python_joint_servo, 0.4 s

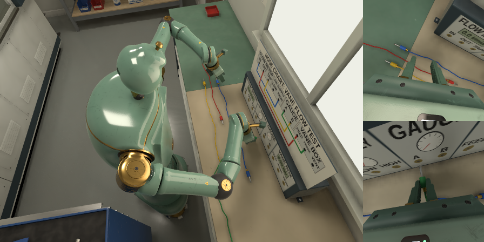R joints 74 6 -82 85 67 -98 98, 556 46 878, 50 8 -87, 17 -99 0, 14. L joints 117 85 -115 136 90 -94 108, 411 383 969, 39 18 -91, 42 -91 0, 38. Torso joints 304. Base. Camera 284 -442 1813, -8 53 -84, 100 4 -8
right.servo_j([1.285, 0.101, -1.423, 1.477, 1.164, -1.705, 1.707])
right.gripper.move(0.014)
left.servo_j([2.047, 1.483, -2.015, 2.376, 1.565, -1.642, 1.880])
left.gripper.move(0.038)
torso.move(0.304)
base.move(0.000, 0.000, 0.000)

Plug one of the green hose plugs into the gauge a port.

right.servo_j([1.301, 0.056, -1.402, 1.347, 1.160, -1.637, 1.608])
right.gripper.move(0.000)
left.servo_j([2.047, 1.483, -2.015, 2.375, 1.565, -1.641, 1.879])
